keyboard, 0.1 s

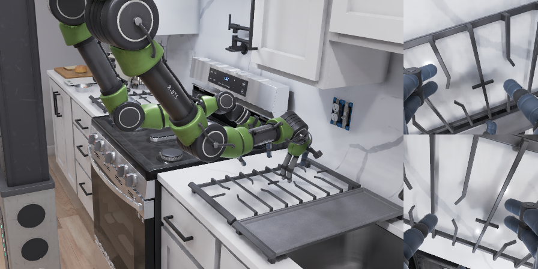R 338 621 1414, 2 95 31, -66 25 -71, 82, tips 0 -50 146, 12 49 147, -12 49 147. L 215 620 1511, 27 95 -14, 95 -24 17, 81, tips 0 50 146, 12 -49 147, -12 -49 147. Base. Camera 725, 1 34 94, 100 -3 0

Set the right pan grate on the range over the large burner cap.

B 0 -4 0.0
